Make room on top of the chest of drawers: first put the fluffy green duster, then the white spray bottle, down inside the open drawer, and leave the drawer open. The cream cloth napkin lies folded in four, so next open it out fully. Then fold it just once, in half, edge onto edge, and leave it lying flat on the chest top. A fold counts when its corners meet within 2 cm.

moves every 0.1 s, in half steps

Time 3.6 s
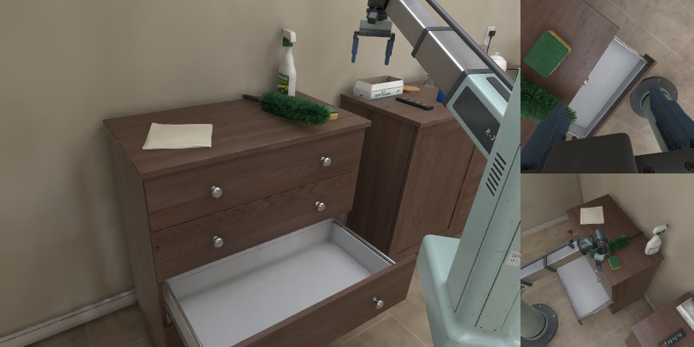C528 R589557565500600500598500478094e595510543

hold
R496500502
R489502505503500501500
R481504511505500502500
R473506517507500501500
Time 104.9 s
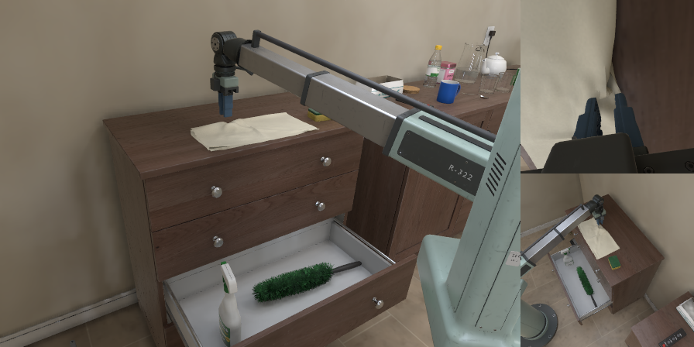C528 R472600550500600500447500585019e490547533

R513512496
R519526493
R517536494501500502497
R512536497
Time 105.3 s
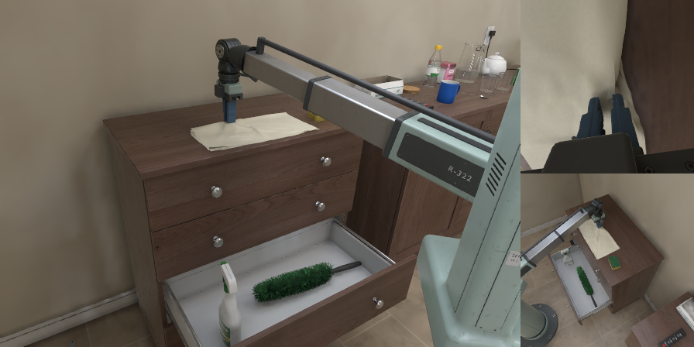C528 R476606549500600500447500585014e493552531

R504532498
R500524500
hold
R500490500
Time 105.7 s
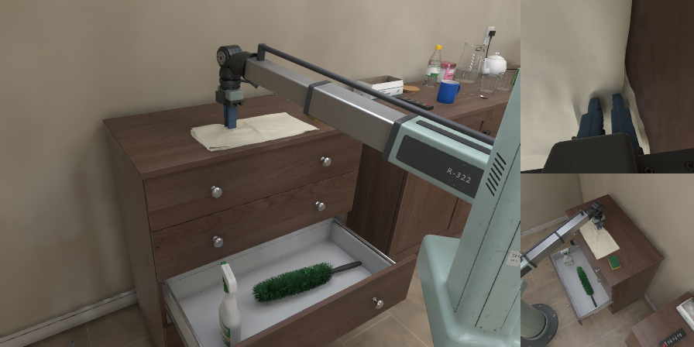C528 R476610549500600500447500585014e494556531

R496474497
R483464493
R471466490
R460482486
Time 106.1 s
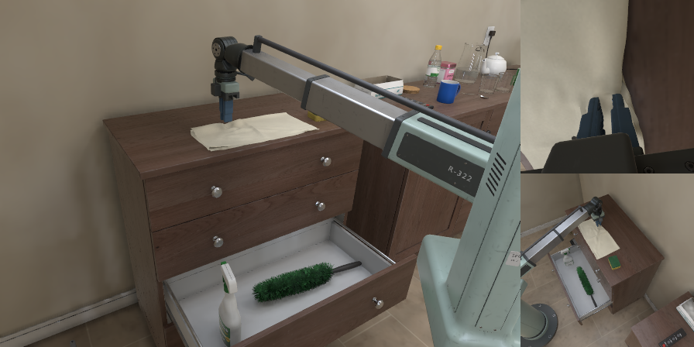C528 R472603547500600500447500585014e491551530

R455502484
R462520485
R478532491
R492532497
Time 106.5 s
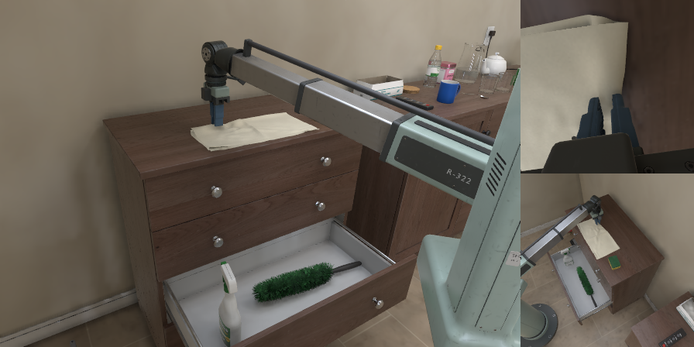C528 R465608545500600500447500585014e484553528

R497526499
R500510500
R500494500
R500472500
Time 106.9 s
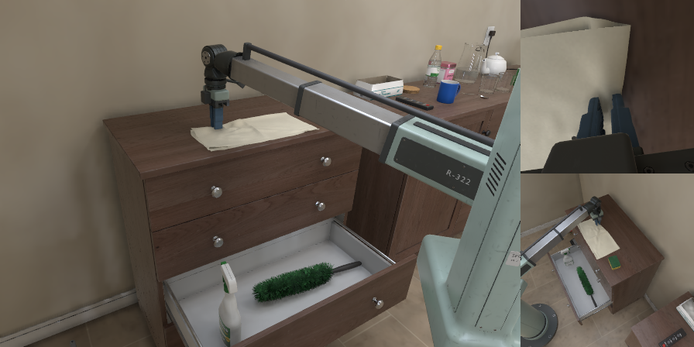C528 R465609545500600500447500585014e484555528

R502454499
R503438496
R503434496
R501444497
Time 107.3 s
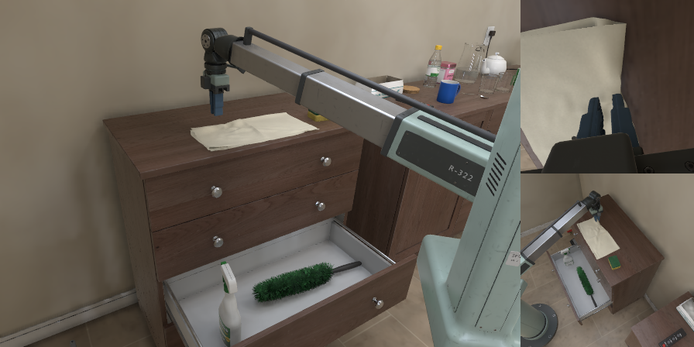C528 R466596544499600500447500585014e484545527

R501464497
R501482497
hold
hold
hold
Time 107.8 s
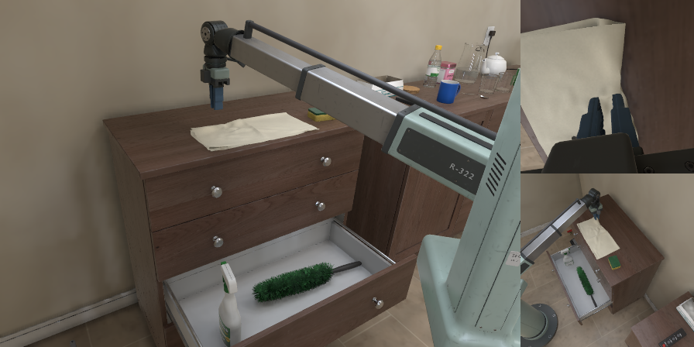C528 R466593544500600500447500585014e484540527

R509494500
R518486500503500501512
R533476500504500505500
R548468499507500505528
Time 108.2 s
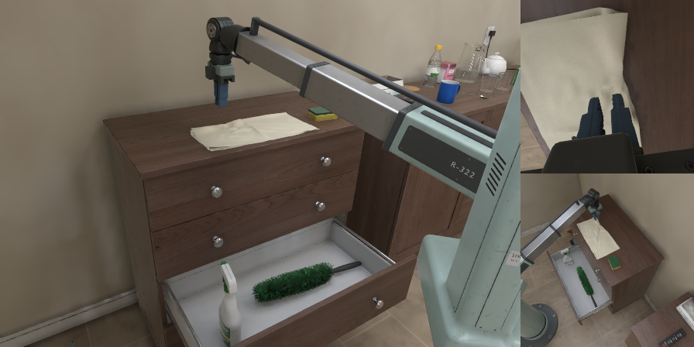C528 R471589544498600502447497585017e488538526

R564454500508500507500
R575444499511500510537
R581442499511500510500
R581444497511500508531
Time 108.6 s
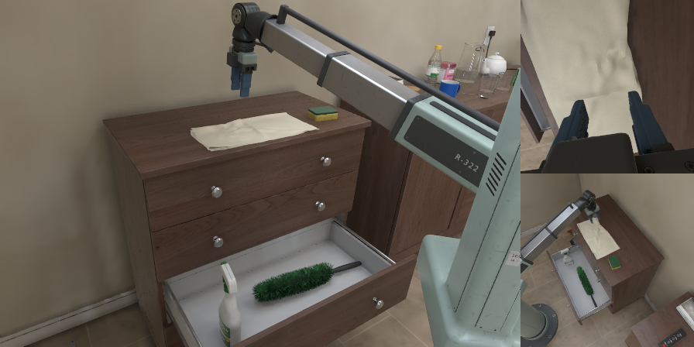C528 R487578543491599510448487584053e506529521

R570450498509500509500
R557458499508500507500
R540472501506500504500
R526482499504500503500
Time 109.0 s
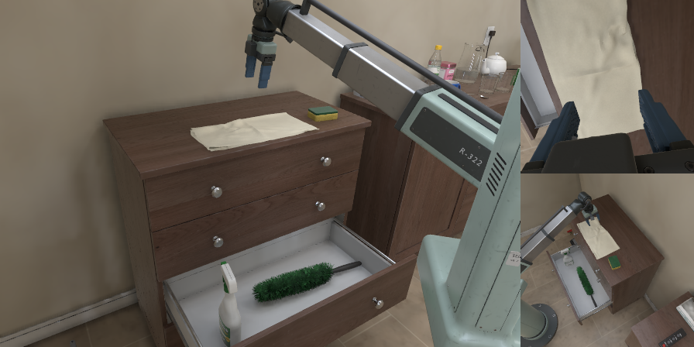C528 R497570543487598515448480583070e520522517

R513492498
hold
hold
hold
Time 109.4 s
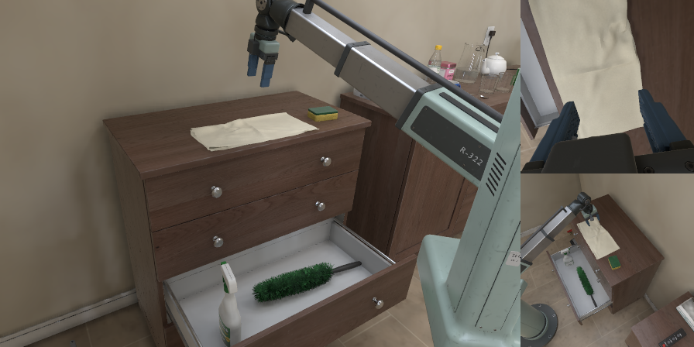C528 R498569543486598515448480583070e522521516

hold
hold
hold
hold
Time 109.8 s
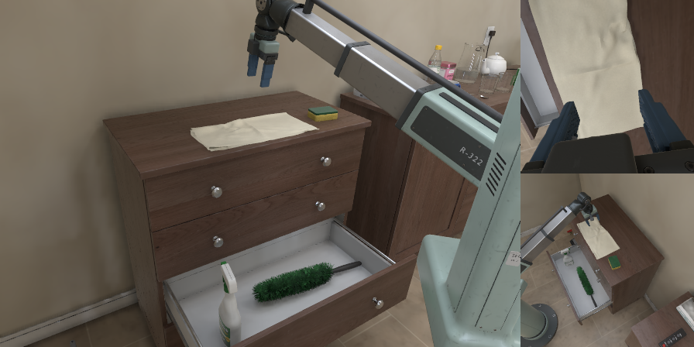C528 R498569543486598515448480583070e522521516

done
